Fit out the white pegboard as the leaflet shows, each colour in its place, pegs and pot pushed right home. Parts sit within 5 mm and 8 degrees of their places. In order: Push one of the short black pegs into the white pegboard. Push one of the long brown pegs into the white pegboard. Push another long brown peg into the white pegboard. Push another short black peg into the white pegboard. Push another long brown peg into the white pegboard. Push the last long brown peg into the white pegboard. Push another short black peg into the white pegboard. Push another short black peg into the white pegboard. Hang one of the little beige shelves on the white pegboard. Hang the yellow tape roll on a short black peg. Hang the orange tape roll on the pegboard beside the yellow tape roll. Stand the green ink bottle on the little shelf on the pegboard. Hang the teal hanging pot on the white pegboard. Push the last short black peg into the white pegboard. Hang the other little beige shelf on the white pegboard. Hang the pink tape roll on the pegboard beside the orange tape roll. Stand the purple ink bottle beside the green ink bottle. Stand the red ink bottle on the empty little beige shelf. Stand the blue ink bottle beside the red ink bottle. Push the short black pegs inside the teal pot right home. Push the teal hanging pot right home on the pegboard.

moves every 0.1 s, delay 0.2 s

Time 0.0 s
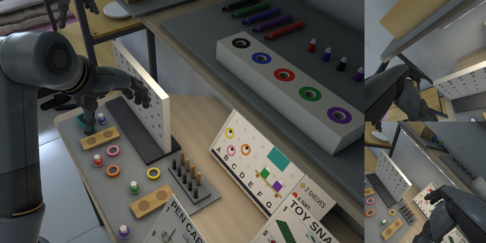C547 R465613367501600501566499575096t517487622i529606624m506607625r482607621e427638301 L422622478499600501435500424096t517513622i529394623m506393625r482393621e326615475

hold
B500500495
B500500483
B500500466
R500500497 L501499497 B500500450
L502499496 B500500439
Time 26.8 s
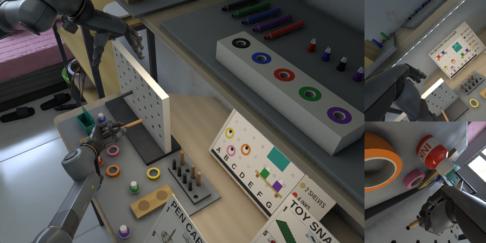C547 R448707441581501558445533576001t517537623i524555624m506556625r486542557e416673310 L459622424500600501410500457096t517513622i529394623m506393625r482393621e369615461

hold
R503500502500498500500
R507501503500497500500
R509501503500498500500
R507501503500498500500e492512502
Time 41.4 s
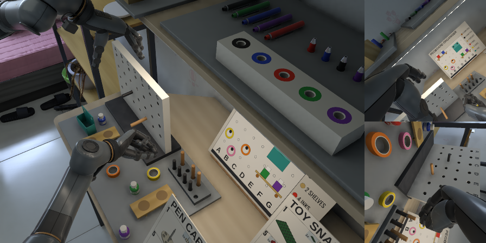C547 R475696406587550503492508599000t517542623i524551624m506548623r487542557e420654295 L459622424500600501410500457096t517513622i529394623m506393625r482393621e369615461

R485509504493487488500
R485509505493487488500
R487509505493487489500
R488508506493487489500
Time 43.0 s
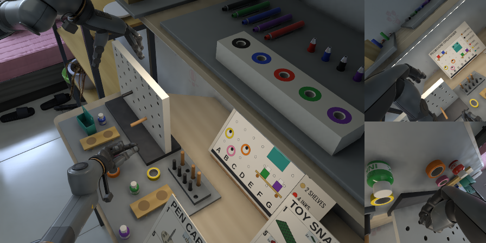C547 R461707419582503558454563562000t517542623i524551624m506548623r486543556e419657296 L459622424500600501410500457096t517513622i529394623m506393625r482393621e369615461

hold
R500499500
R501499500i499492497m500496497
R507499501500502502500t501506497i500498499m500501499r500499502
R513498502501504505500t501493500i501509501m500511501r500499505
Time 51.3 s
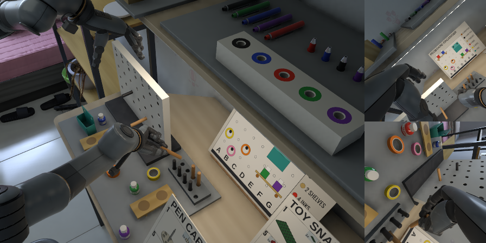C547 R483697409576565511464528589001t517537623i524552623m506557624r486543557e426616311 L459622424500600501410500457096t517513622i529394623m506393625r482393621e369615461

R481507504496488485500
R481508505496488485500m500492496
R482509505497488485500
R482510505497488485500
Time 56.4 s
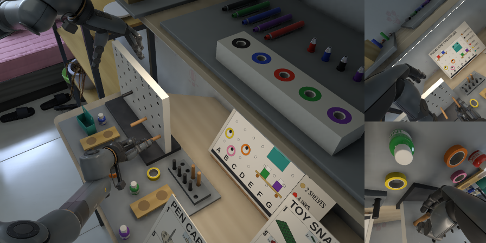C547 R470707423583503556461576552026t517526623i525567625m506569625r487541562e427643309 L458622424500600501410500457096t517513622i529394623m506393625r482393621e369615461

R498500499
R491500495r500500501
R485500490500500501500
R485499488501501502500
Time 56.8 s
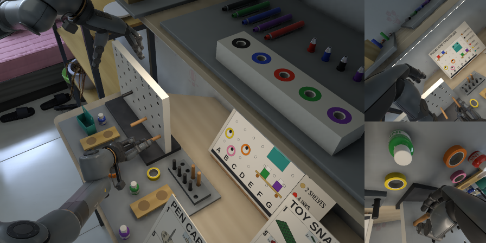C547 R469707423582503556461576552027t517525623i525569625m506569625r487540566e426643308 L459622424500600501410500457096t517513622i529394623m506393625r482393621e369615461

R489499489501503504500
R494499490502506508500
R497499492503509511500
R500498492503511513500
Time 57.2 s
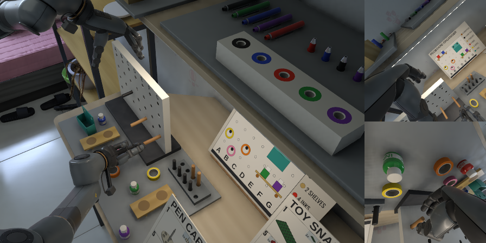C547 R464707417585508553458572556027t517525623i525569625m506569625r487540566e425641304 L458622424500600501410500457096t517513622i529394623m506393625r482393621e369615461

R502498491503511514500
R502498490503511514500
R503498490504512514500
R505498491504512514500
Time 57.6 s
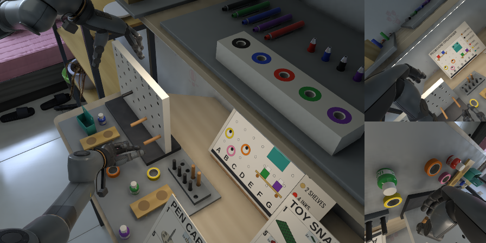C547 R464707413589524539455560566027t517525623i525569625m506569625r487540566e425638302 L458622424500600501410500457096t517513622i529394623m506393625r482393621e369615461

R506498491503511514500
R508497492503511514500
R509497493504512514500
R509497494504512515500
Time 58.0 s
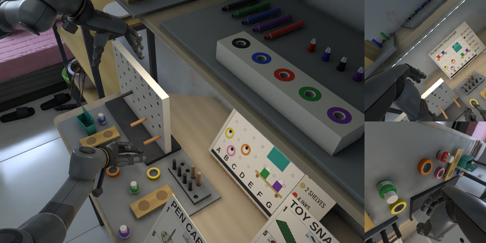C547 R467706409588539527456548576027t517525623i525569625m506569625r487540566e425635301 L459622424500600501410500457096t517513622i529394623m506393625r482393621e369615461

R510497495504511515500
R511497496503511514500
R513497496503511514500
R513497497504511514500
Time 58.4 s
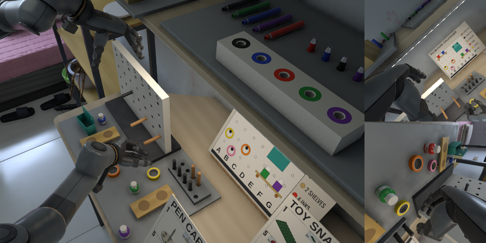C547 R471706406580559513462532587027t517525623i525569625m506569625r487540566e425629302 L458622424500600501410500457096t517513622i529394623m506393625r482393621e369615461

R514498498504512514500
R513498500503511514500
R513497501503511514500
R514498502503511515500e502481520
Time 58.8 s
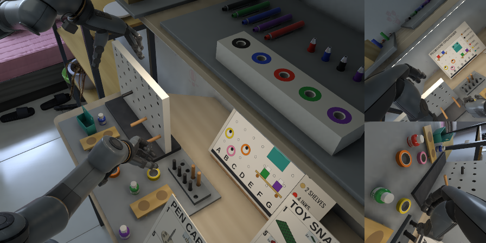C547 R477705405567574505472520594027t517525623i525569625m506569625r487540566e426624305 L459622424500600501410500457096t517513622i529394623m506393625r482393621e369615461

R514498503503512515500e501481521
R514498504504512514500e501485522
R514499503504512514500e501491520
R514499504503511514500e502501516
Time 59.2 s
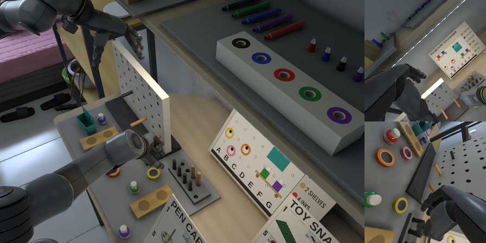C547 R482705406552586499483511598027t517525623i525569625m506569625r487540566e426618312 L458622424500600501410500457096t517513622i529394623m506393625r482393621e369615461

R513500505503511515500
R512501505503512515500
R511500506504512515500
R509500505504511514500
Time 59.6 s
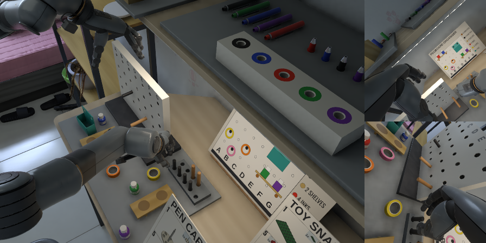C547 R488705408529596497501503600027t517525623i525569625m506569625r487540566e428620320 L458622424500600501410500457096t517513622i529394623m506393625r482393621e369615461

R509501504504511514500
R507503504503510513500
R506505504502509511500
R504508503502506507500
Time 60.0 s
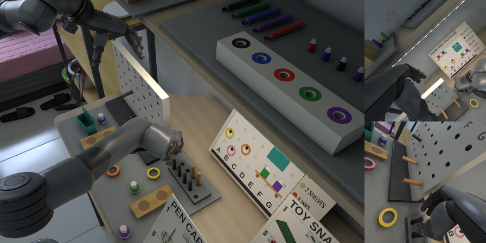C547 R491706410508600500517499598027t517525623i525569625m506569625r487540566e429628325 L458622424500600501410500457096t517513622i529394623m506393625r482393621e369615461

R503511502501504504500
R501516500
R501516500
R500510500
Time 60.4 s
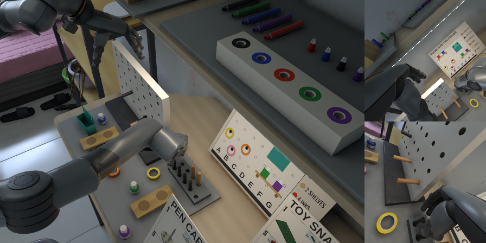C547 R492711411500600501524499597027t517525623i525569625m506569625r487540566e429633328 L459622424500600501410500457096t517513622i529394623m506393625r482393621e369615461

hold
R500500500
hold
Rt500502500i500497500m500497500
Rt500504500i500495500m500495500
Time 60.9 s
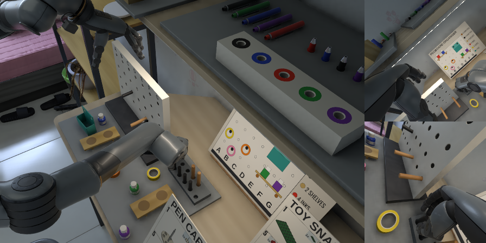C547 R492714411500600501524499597027t517525623i525569625m506569625r487540566e429635329 L458622424500600501410500457096t517513622i529394623m506393625r482393621e369615461

Rm500495500
Rt500503500i500495500m500495500
Rt500503500i500495500m500495500
Rt500503500i500495500m500495500
Rt500503500i500495500m500495500
